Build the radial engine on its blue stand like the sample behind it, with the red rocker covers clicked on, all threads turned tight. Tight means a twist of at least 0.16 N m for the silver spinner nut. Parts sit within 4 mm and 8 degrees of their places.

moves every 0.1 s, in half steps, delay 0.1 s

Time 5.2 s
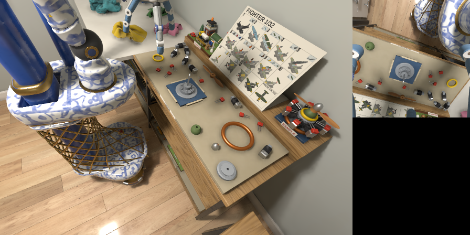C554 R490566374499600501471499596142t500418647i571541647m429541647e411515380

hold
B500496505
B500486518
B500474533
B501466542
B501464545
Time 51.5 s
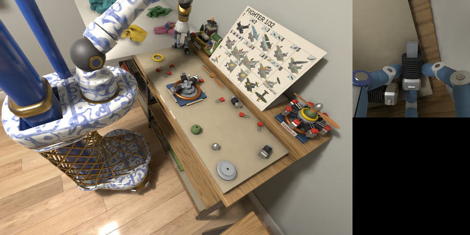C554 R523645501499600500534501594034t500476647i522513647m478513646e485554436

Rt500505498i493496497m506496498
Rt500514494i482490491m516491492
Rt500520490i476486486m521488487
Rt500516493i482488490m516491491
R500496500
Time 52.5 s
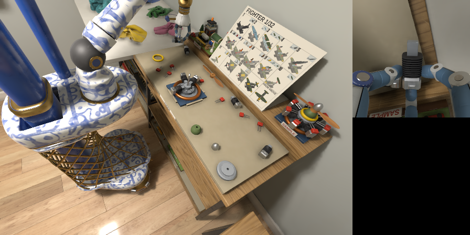C554 R523633501499600500534500594026t500479646i519512646m483510645e483550434

R489400465498502500500t500518491i480484487m518490489
R488406451498504500500t500520490i477483486m520488488
R486416439t500521489i476482484m521488487
R489428425500504502500
R492440413500504502500
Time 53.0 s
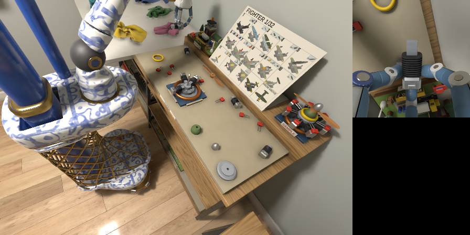C554 R520608488500600500537500593025t500479646i519512646m484509645e476534423

R497456404498504502500i479483485m516491490
R501472398498504500500
R510488396498504500500
R514498393498504502500i479482485m516491491
R520510395500504502500
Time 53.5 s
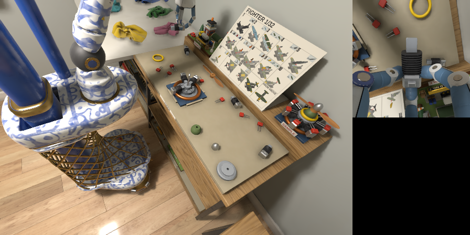C554 R520599464500600500540500592021t500481645i517511645m487508643e466521405

R526518398500504502500
R531526402498506500500
R535532406i479481485m515491491
R539538409498504500500
R542544413
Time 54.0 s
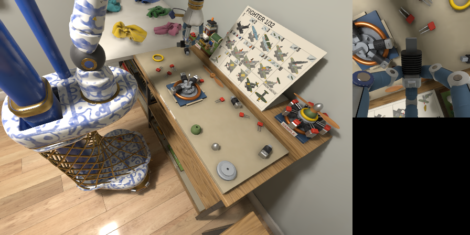C554 R528606434500600501544500590021t500481645i518510645m487508644e462517395

R544550417498504500500
R544552421500504500500
R546558425500504500500i480480485m514491492
R545562429
R541562439
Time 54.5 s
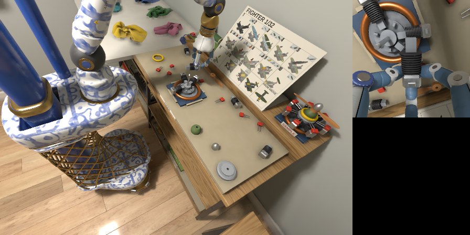C554 R541621412499600501547500588021t500481645i518510645m487508644e471520390

R532560450498502498500
R518546467
R509530483
R503514492t501519490m513492493
R500504498500500500500
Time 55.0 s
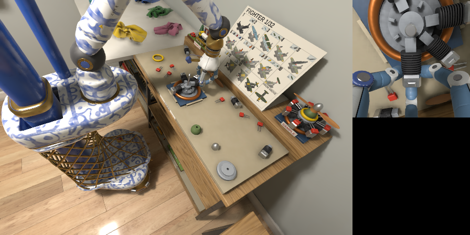C554 R547633403499600500548500588021t500481645i518510645m487508644e480526388

hold
hold
R504500500498502502500
R506502500498504506500t501520490i480480485m512492493
R508502501498506506500
